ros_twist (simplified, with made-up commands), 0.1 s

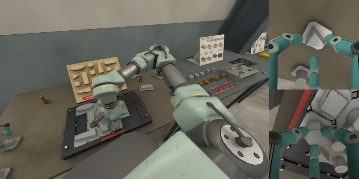R 336 -85 52, -1 0 -100, 98 -17 -1, 27, tips 0 -21 145, 19 11 146, -18 11 146. L 557 405 29, 0 0 -100, 69 -72 0, 45, tips 0 30 147, 27 -16 147, -27 -16 146. Base. Camera 95 -44 493, 61 -40 -69, -55 -84 0

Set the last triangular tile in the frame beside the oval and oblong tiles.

right_twist: {linear: {x: -0.002, y: 0.001, z: -0.027}, angular: {x: 0.00, y: 0.00, z: 0.00}}
right_gripper: {position: 0.012}
right_thumb: {thumb_x: 0.000, thumb_y: 0.000, thumb_z: 0.000}
right_index: {index_x: 0.000, index_y: 0.000, index_z: 0.000}
right_middle: {middle_x: 0.000, middle_y: 0.000, middle_z: 0.000}
left_twist: {linear: {x: 0.003, y: -0.002, z: -0.078}, angular: {x: 0.00, y: 0.00, z: 0.00}}
left_gripper: {position: 0.037}
left_thumb: {thumb_x: 0.000, thumb_y: -0.016, thumb_z: 0.000}
left_index: {index_x: -0.013, index_y: 0.011, index_z: 0.000}
left_middle: {middle_x: 0.014, middle_y: 0.007, middle_z: 0.000}
cmd_vel: {linear: {x: 0.000, y: 0.000}, angular: {z: 0.00}}
